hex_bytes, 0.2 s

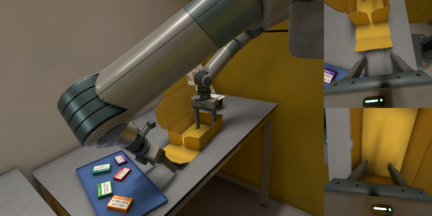R 159 569 1045, 0 100 0, -79 0 61, 78. L -62 554 749, 34 82 46, 81 -1 -59, 92. Base. Camera 584, -5 38 92, 99 12 0

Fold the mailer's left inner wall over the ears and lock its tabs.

8008008008008008006498F28088A38027F9807485800800800
